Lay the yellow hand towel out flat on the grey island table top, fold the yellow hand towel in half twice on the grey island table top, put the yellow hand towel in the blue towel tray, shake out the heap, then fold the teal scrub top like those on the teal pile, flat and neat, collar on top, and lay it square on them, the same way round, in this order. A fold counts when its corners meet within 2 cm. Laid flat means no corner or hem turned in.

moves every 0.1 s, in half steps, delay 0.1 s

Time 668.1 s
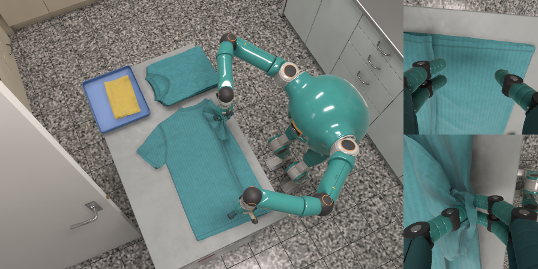C566 R524935466496600499591504541001t500491643i512509645m488509645e532879541 L535908338488599494410487459059t500539646i512462647m488462647e613873338

R517512508495500512500
R516512506494500513500
R517512508494500513500
R517512508495500512500
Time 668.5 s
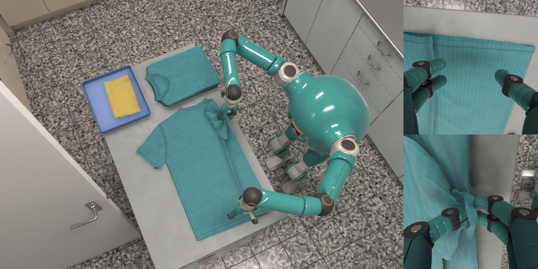C566 R528938468486599494590516541001t500491643i512509645m488509645e535879547 L535908338488599494410487459059t500539646i512462647m488462647e613873338

R517512508495500512500
R517512508495500512500
R512508505496500507500
hold
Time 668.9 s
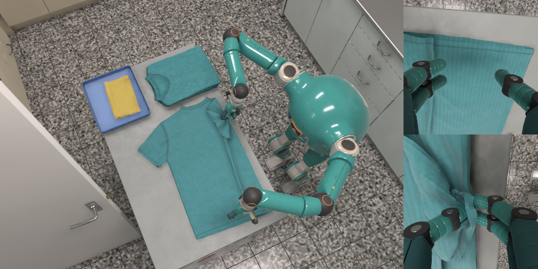C566 R531940469478597490589524540001t500491643i512509645m488508645e536879549 L535908338488599494410487459059t500539646i512462647m488462647e613873338

hold
hold
hold
R503504503501500499500
R507508504503500497500
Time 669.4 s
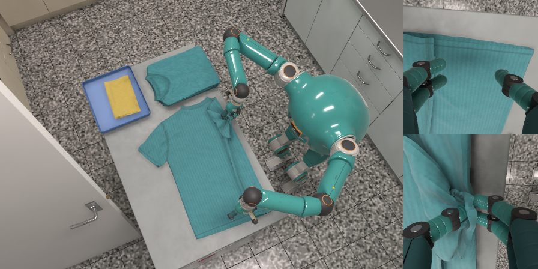C566 R531940469478597490589524540001t500491643i512509645m488508645e536879550 L535908338488599494410487459059t500539646i512462647m488462647e613873338

R510510504503500497500e500496497
R510510501501500496500
R507506501501500496500t500508497i500494498m500495498
R506502503501500496500t500498500i500502500m500502500
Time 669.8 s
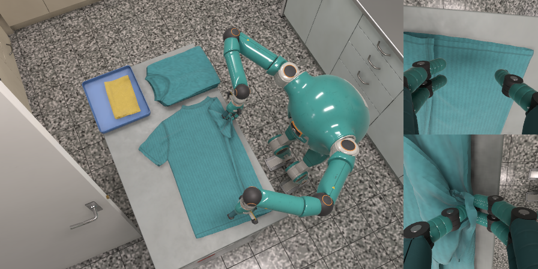C566 R533942470481598491589521540001t500491643i512509645m488509645e536879549 L535908338488599494410487459059t500539646i512462647m488462647e613873338

R506498503501500496500t500486502i500513501m500514502
R507496504503500494500t500492502i500507501m500508502
R506490505t500485502i500513501m500514502
R506482505503500497500t500495500i500505500m500505500
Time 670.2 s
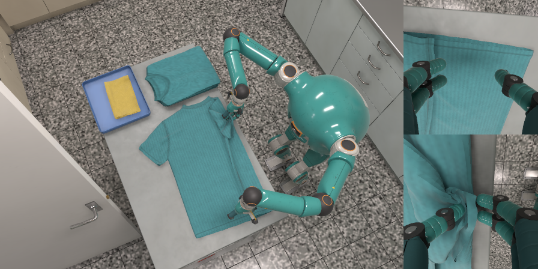C566 R534942471484598493590517540019t500481645i512517646m488518647e537879549 L535908338488599494410487459059t500539646i512462647m488462647e613873338

R506476505503500497500t500489500i500511500m500511500
R503474506501500496500t500498500i500503500m500503500
R489466512t500491500i500510500m500510500
R474454520t500497500i500504500m500503500
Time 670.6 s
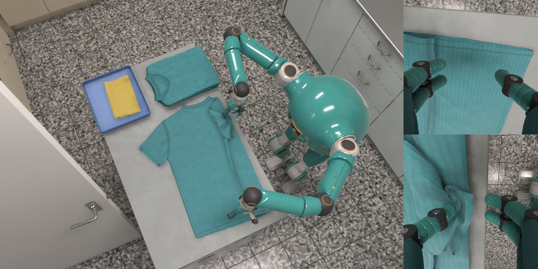C566 R535936472486599494590515541036t500473646i512526647m488526647e538877551 L535908338488599494410487459059t500539646i512462647m488462647e613873338

R467446524t500489500i500511500m500511500
R467446527t500497500i500503500m500503500
R469448526t500490500i500510500m500510500
R473452524t500486500i500514500m500514500
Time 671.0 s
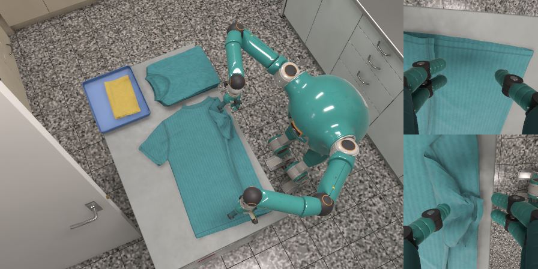C566 R528925477487599494590515541052t500465646i512534647m488534647e542875555 L535908338488599494410487459059t500539646i512462647m488462647e613873338

R484470515
R493490505
hold
hold
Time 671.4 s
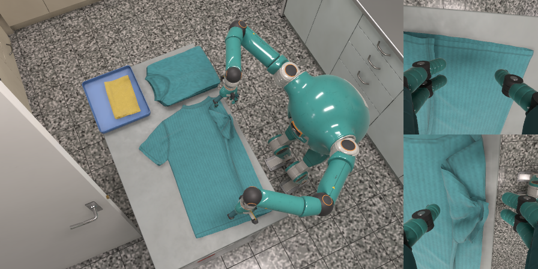C566 R525920480487599494590515541078t500452646i512547647m488547647e543875556 L535908338488599494410487459059t500539646i512462647m488462647e613873338

R514514488t500505500i500496500m500496500
R526528477501500499500t500510500i500491500m500492500
R530534473t500512500i500488500m500489500
R528534472t500511500i500488500m500489500
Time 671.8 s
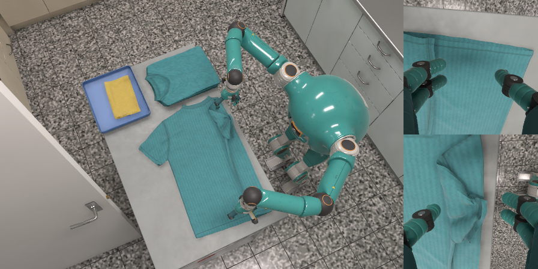C566 R529924477487599495590514541068t500458646i512542647m488543647e541876553 L535908338488599494410487459059t500539646i512462647m488462647e613873338

R527534470t500511500i500488500m500488500e483498474
R524532473t500507500i500493500m500492500
R515518484t500505499i500496499m500495499
Rt500503500i500497500m500496500
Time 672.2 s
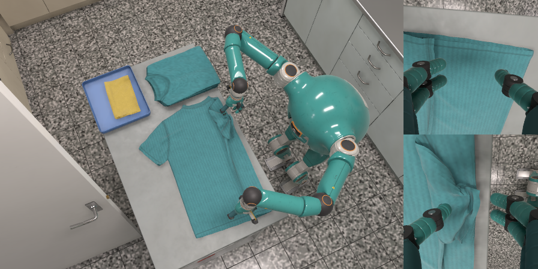C566 R534930471487599495590514541044t500469646i512530647m488531647e537876549 L535908338488599494410487459059t500539646i512462647m488462647e613874338

Rt500505499i500496499m500496499
Rt500511497i500492498m500492498
R500502500t500502500i500499500m500498500
R498512496499502501500t500504500i500497500m500496500
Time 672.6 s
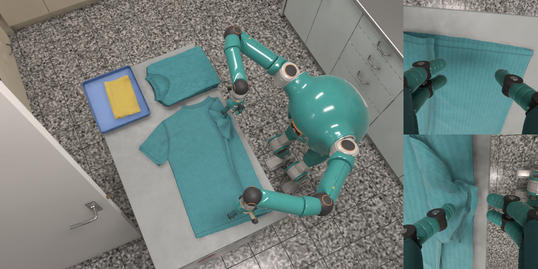C566 R534931471487599495590514541031t500477644i512525645m488525646e537876549 L535908338488599494410487459059t500539646i512462647m488462647e613874338

R497524492499502504500t500497502i500501501m500501501
R497528492499500504500t500498501
R498528493497500503500
R498526496497500503500
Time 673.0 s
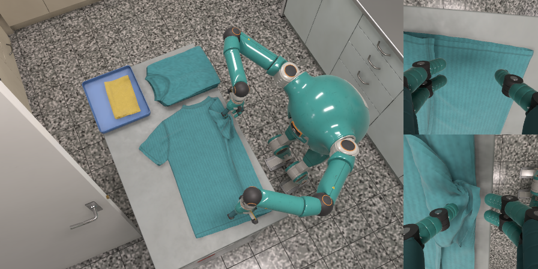C566 R534936469485599494590516540033t500475645i512525646m488525646e536877548 L535908338488599494410487459059t500539646i512462647m488462647e613874338

R500526497
R500524500
R499522499t500501500i500498500m500498500
R496514499t500504499
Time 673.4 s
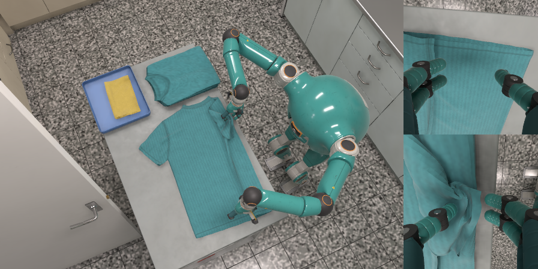C566 R533941469484598493590518540033t500474646i512525646m488525646e535879547 L535908338488599494410487459059t500539646i512462647m488462647e613874338

R496504499t500503500m500497500
R496500499t500503499
R494500497t500507498i500495499m500494499
R497498497t500501500i500500501m500499500
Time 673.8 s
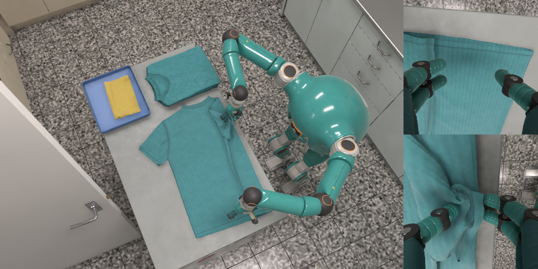C566 R532942469484598493590518540028t500478645i512523646m488522646e535880547 L535908338488599494410487459059t500539646i512462647m488462647e613874338

R499496499t500504499i500497499m500496499
R499494499t500500502i500498501m500498501
R499494499t500501500i500498500m500498500
R499492499t500508497i500493498m500494498
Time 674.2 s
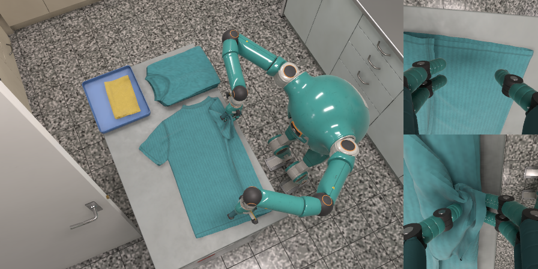C566 R532941468484598493590518540021t500481645i512520646m488518646e535879547 L535908338488599494410487459059t500539646i512462647m488462647e613874338

R499492501t500516494i500487496m500488496
R499492501t500515494i500488496m500488496
R500492500i500491497m500491497
Rt500506498i500494498m500493498
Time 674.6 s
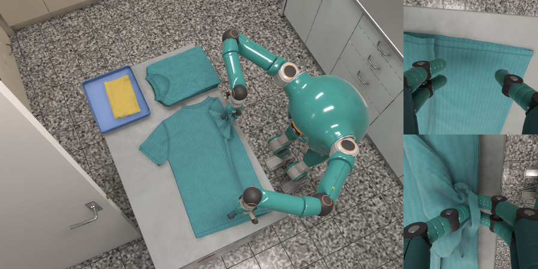C566 R532940468484598493590518540000t500494640i512510643m488509643e535879547 L535908338488599494410487459059t500539646i512462647m488462647e613874338

hold
Ri500495499
Rt500506498i500494499m500493498
hold
Rt500507498i500494498
Rt500508497i500493497m500492497
hold
Rt500508496i500492497
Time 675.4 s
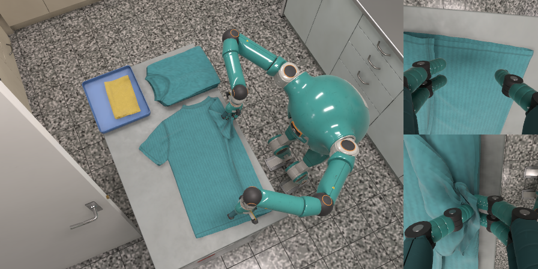C566 R532939468484598493590518540000t500495642i512508644m488508644e535879547 L535908338488599494410487459059t500539646i512462647m488462647e613874338

R499498499m500491497
R496490499501500499500
R496482499t500509496
R494480497500500497500
R494480497501498496500i500492497m500491496
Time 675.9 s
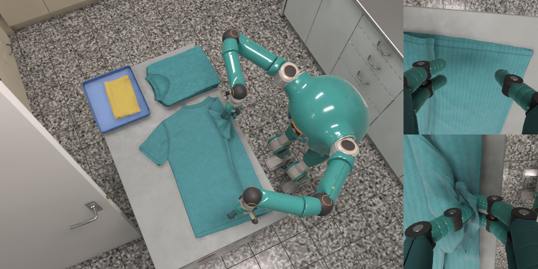C566 R531937468485599493590517540000t500495642i512508644m488507645e535878547 L535908338488599494410487459059t500539646i512462647m488462647e613874338

R494478497
R496480499501500499500t500510496
R497488497i500491497
R500496500m500490496
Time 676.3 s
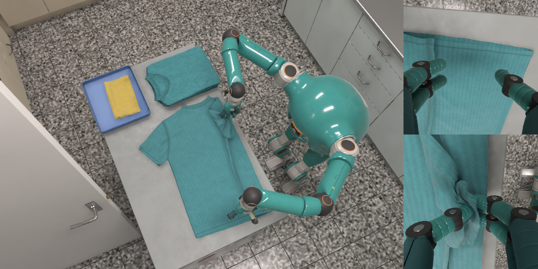C566 R530932467487599494590514540000t500495643i512508645m488507645e535877546 L535908338488599494410487459059t500539646i512462647m488462647e613874338

Rt500510495
Ri500490496m500489496
R500500500t500511495
hold
R491492498501500496500m500489495
R481480494504500493500i500489495e497490489
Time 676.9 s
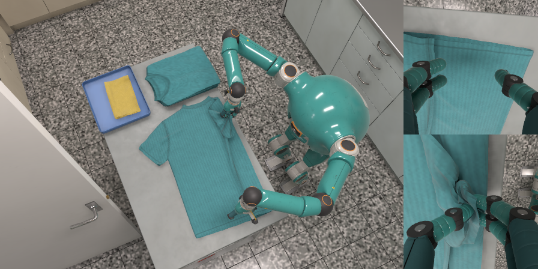C566 R530932468487599494590514540000t500495643i512508646m488507646e535877546 L535908338488599494410487459059t500539646i512462647m488462647e613874338

R474472493504500493500t500512494m500488495
R473470491504500493500
R474468493504500490500
R474468493504500490500
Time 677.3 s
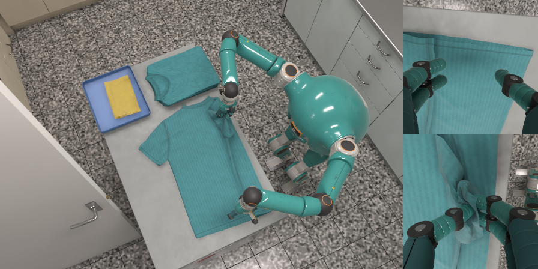C566 R525926466493600497591507541000t500495643i512508646m488507646e534875543 L535908338488599494410487459059t500539646i512462647m488462647e613874339

R473476491505500491500
R467488489505500491500
R463494488504500490500
R461496489505500488500
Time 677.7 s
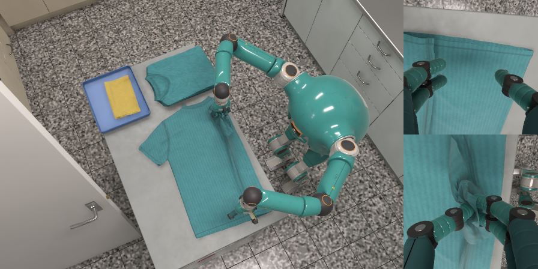C566 R517922464502600501591498541000t500495643i512508646m488507646e531875536 L535908338488599494410487459059t500539646i512462647m488462647e613874339

R463496488505500488500
R463496488507500490500
R463502488507500490500
R461514489505500488500
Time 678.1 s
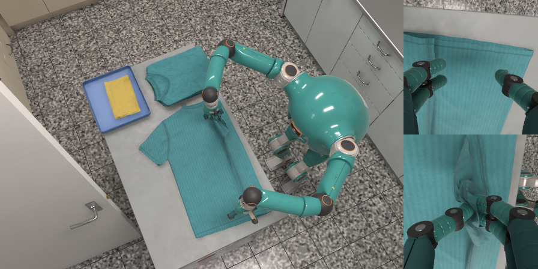C566 R509921461511599505591488541000t500495643i512508646m488507646e527876527 L535908338488599494410487459059t500539646i512462647m488462647e613874339

R461520489506500487500
R463522488506500487500
R462522485506500487500
R461522486506500487500
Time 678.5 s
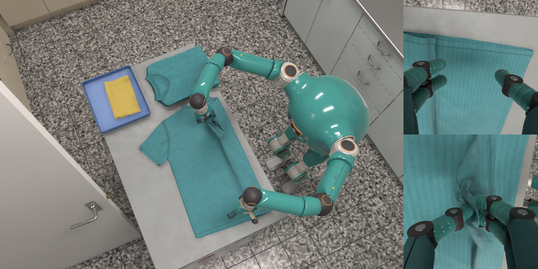C566 R502925459520598509589478540000t500495643i512508646m488507646e525879520 L535908338488599494410487459059t500539646i512462647m488462647e613874339

R465522488505500488500e493504451
R473524489502500491500e497496459
R478522488503500494500
R478524491504500493500
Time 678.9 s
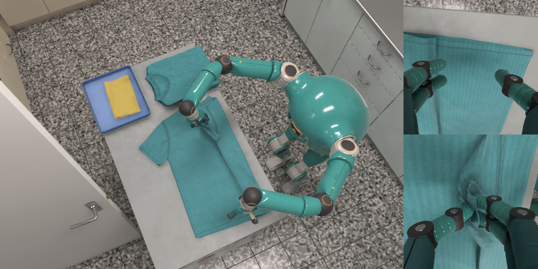C566 R495930456529595513586468539000t500495643i512508646m488507646e523881508 L535908338488599494410487459059t500539646i512462647m488462647e613874339

R478526491504500493500
R478526491504500493500
R484518494
R491508498501500499500
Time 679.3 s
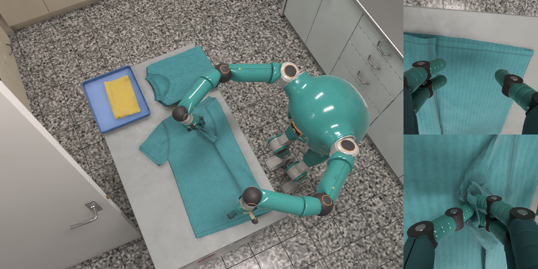C566 R491935454534593515585463538000t500495643i512508646m488507646e523884501 L535908338488599494410487459059t500539646i512462647m488462647e613874339

hold
hold
hold
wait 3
R501508501499500501500
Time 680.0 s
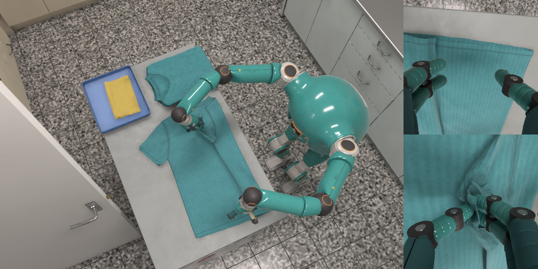C566 R491936454534593515585463538000t500495643i512508646m488507646e523885499 L535908338488599494410487459059t500539646i512462647m488462647e613874339

R504516504497500503500
R504520504499500504500
R503518503497500506500
R496512499496500507500t500506497i500493497m500492496
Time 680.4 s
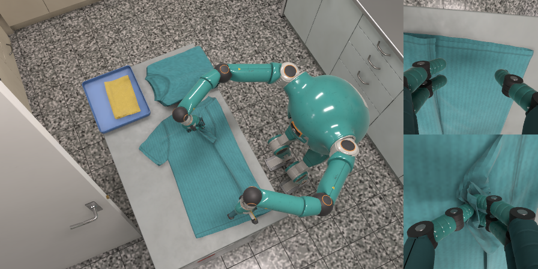C566 R492939455532594515585465539000t500495643i512508646m488507646e522886503 L535908338488599494410487459059t500539646i512462647m488462647e613874338

R490504496495500512500t500498500i500500499m500500499
R487500494494500513500t500484502i500512501m500513500
R484500494494500513500t500490503i500506501m500506501
R486500495492500517500t500484502i500513501m500513501
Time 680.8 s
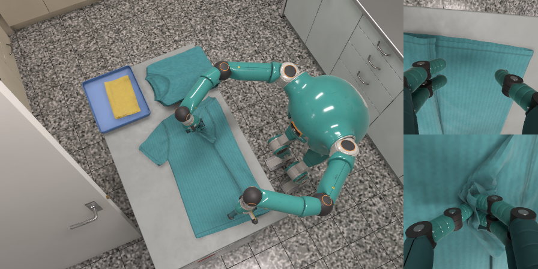C566 R489940454524597511588474540008t500487644i512513646m488513646e522885506 L535908338488599494410487459059t500539646i512462647m488462647e613874338

R488498495490500523500t500495501i500505501m500505501
R490496493487500526500t500490500i500510500m500510500
R488494495487500526500t500498500i500503500m500503500
R488496495488500525500t500493500i500508500m500507500
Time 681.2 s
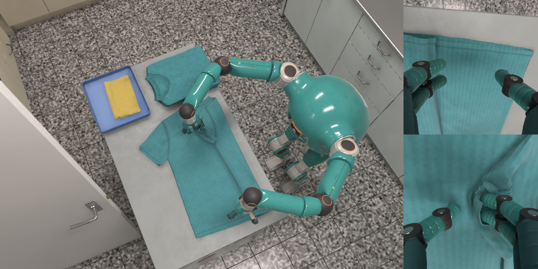C566 R486940452507600503591492541028t500476646i512522647m488522647e523883514 L535908338488599494410487459059t500539646i512462647m488462647e613874338

R487498494490500523500t500497500i500503500m500503500
R483498492494500516500t500494500i500506500m500506500e503490511
R478500491t500497500i500503500m500503500
R477500487t500496500i500504500m500504500
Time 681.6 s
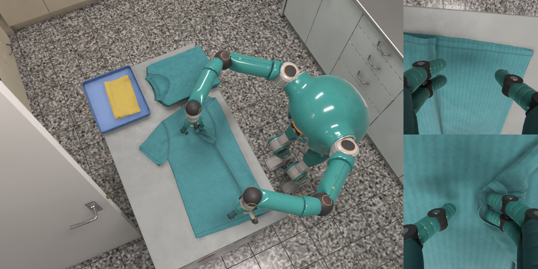C566 R482939451493600497591508541039t500471646i512527647m488527647e524881517 L535907338488599494410487459059t500539646i512462647m488462647e613873338

R477504490i500503500m500503500
R475500488t500497500i500503500m500503500
R475502488t500497500i500503500m500503500
R475502488
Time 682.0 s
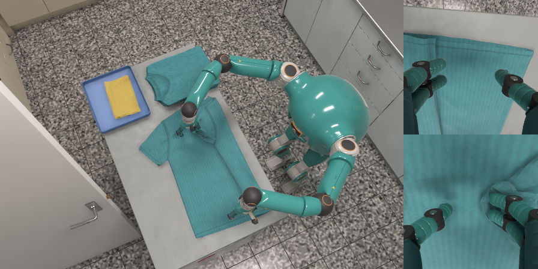C566 R477939448494600497591507541046t500468646i512531647m488531647e523883511 L535908338488599494410487459059t500539646i512462647m488462647e613873338

R478498491t500497500i500503500m500503500
R485478502t500496500i500504500m500505500
R491458513500500503500m500504500
R495446520499500504500t500494500i500506500m500506500
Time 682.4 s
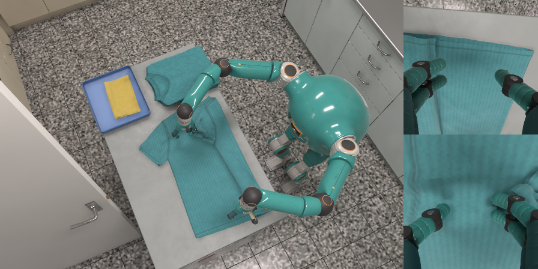C566 R473936448493600497591507541053t500464646i512534647m488535647e523882509 L535908338488599494410487459059t500539646i512462647m488462647e613873338

R495446523t500497500i500504500m500503500
R494448522497500503500t500493500i500507500m500507500
R492452517
R495468512
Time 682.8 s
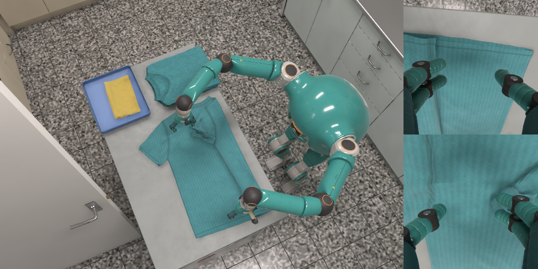C566 R472925452491599495591510541065t500458646i512540647m488540647e524877512 L535908338488599494410487459059t500539646i512462647m488462647e613873338

hold
hold
hold
R504486528t500495500i500505500m500505500
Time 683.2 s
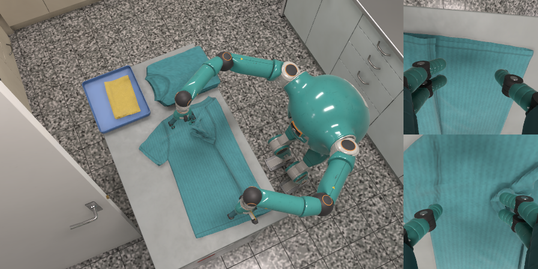C566 R471922453491599495591510541070t500456646i512543647m488543647e524877512 L535908338488599494410487459059t500539646i512462647m488462647e613873338

R506472556t500496500
R506464573501500499500t500491500i500510500m500509500
R506466573t500496500i500504500m500504500
R505468569503500497500t500490500i500510500m500510500
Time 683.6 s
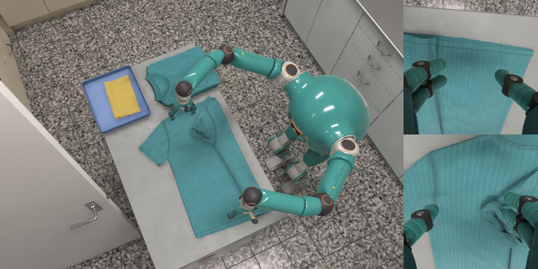C566 R473916467491600496591510541085t500448646i512551647m488550647e527874523 L535908338488599494410487459059t500539646i512462647m488462647e613873338

R505468566t500497500i500503500m500503500
R508466566t500490499i500511499m500511499
R507468563501500499500t500492499
R505480539i500507500
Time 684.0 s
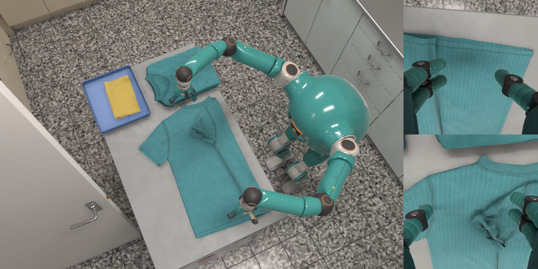C566 R474909480492600497591509541099t500441646i512558647m488558647e529873530 L535908338488599494410487459059t500539646i512462647m488462647e613873338

R501494514
hold
hold
R504506490501502499500t500502500i500498500m500498500 L489506536501500499500
